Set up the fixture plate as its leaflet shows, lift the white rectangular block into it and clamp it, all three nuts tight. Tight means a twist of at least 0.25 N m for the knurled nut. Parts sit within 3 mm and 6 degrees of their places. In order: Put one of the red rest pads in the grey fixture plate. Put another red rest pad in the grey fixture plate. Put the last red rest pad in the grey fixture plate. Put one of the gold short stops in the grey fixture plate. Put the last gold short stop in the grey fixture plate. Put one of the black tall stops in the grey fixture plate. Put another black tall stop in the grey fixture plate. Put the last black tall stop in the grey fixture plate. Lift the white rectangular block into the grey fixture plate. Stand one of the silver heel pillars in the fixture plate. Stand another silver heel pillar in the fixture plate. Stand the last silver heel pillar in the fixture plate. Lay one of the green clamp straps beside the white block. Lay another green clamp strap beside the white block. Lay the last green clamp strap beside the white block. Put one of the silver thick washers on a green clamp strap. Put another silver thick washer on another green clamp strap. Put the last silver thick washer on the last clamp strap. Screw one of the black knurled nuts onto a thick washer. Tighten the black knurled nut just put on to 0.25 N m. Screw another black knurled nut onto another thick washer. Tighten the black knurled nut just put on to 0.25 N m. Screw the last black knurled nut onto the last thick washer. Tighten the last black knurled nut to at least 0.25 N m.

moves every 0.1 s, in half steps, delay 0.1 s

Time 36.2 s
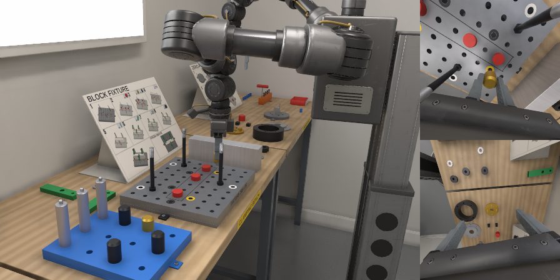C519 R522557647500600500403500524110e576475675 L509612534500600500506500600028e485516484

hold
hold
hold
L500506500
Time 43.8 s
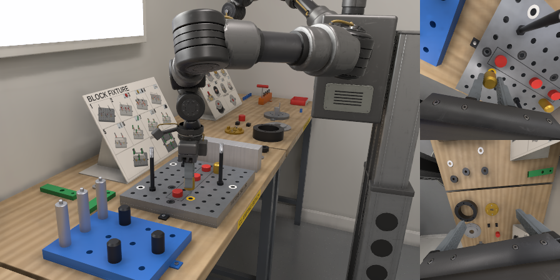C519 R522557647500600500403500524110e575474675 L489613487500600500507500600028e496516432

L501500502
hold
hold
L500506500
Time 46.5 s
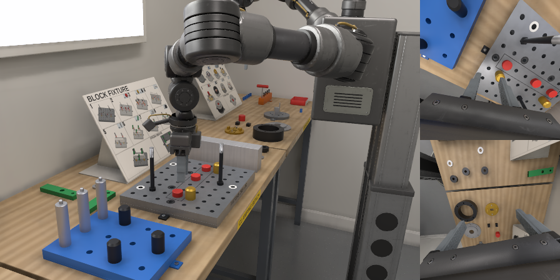C519 R522557647500600500403500524110e576475675 L483605476500600500507500600040e503512423

L444500392e536502458
L443500394
L443500394
L444500392
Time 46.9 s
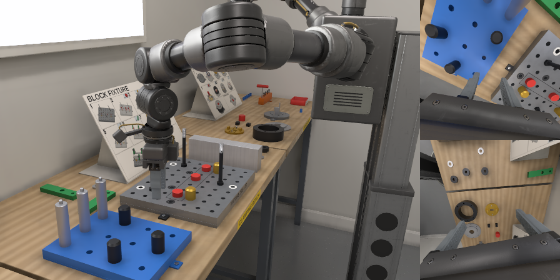C519 R522556646500600500403500524110e576474675 L471604452500600501507499600046e511513412

L444500392
L446502397
L450500408e486496515
L463504435
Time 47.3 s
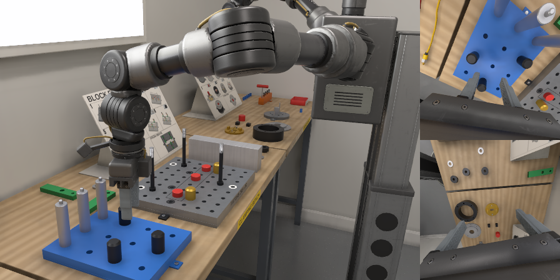C519 R522556646500600500403500524110e576475675 L459605429500600501507499600046e513515410

L479512463498500501500
L491516487
L497510497
hold
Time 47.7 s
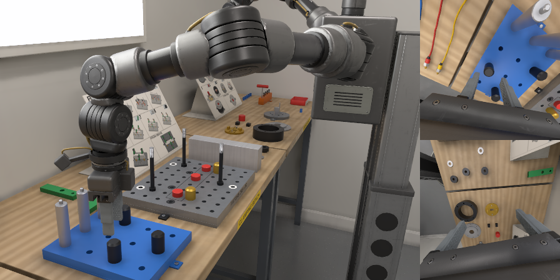C519 R522557647500600500403500524110e576475675 L454607420500600501507499600046e510515413

hold
hold
hold
L501512498
L501528498
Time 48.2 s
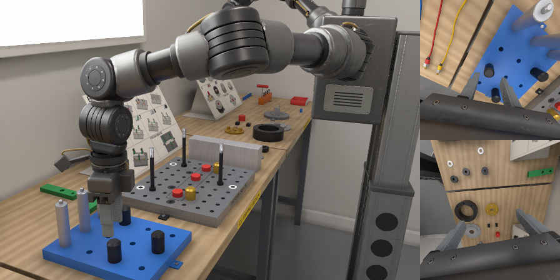C519 R522556647500600500403500524110e576475675 L454607420500600500507500600046e510515413

L502542499
L501548498e495534503
L501544498
L501532498
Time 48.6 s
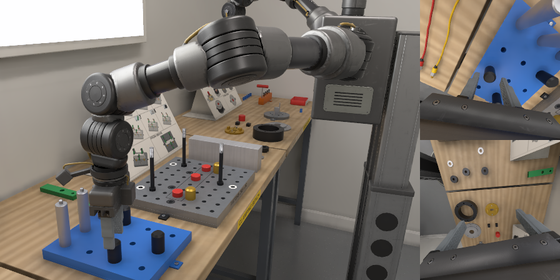C519 R522556646500600500403500524110e576475675 L454615420500600500507500600046e509520413

L502516501
hold
L499500502
L499500502500500500470
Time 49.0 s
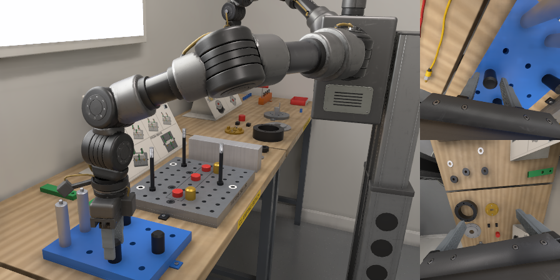C519 R522556647500600500403500524110e576475675 L454620419500600500507500600046e509523414

L500500500
hold
hold
hold
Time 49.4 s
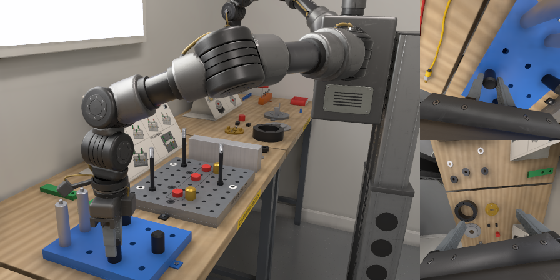C519 R522557646500600500403500524110e576475675 L454620419500600500507500600028e509523414

hold
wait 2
L500486500
L501472502
L505454514
